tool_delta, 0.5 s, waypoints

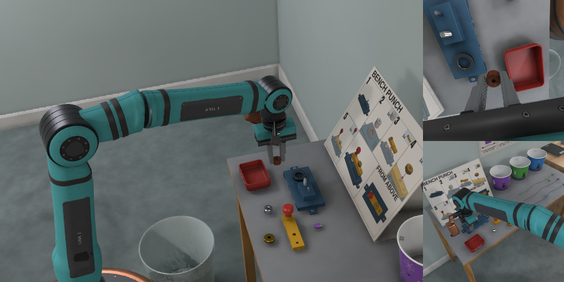R 66 1141 1312, 1 100 0, -98 1 -17, 23. Camera 1228, -7 63 78, 99 11 0

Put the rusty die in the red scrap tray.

R477565525500500500477
